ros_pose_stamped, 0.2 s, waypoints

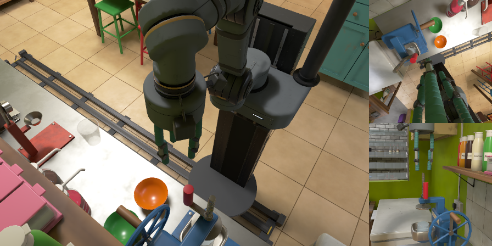R 505 39 1353, -1 -1 -100, 35 -94 1, 50. Camera 746 231 1853, -49 -35 -80, -59 81 1
pose: {position: {x: 0.5046, y: 0.0392, z: 1.3530}, orientation: {x: 0.984, y: 0.176, z: -0.007, w: 0.004}}
gripper: {position: 0.0497}

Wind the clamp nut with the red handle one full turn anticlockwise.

pose: {position: {x: 0.5327, y: 0.0892, z: 1.3330}, orientation: {x: 0.968, y: 0.251, z: 0.000, w: 0.001}}
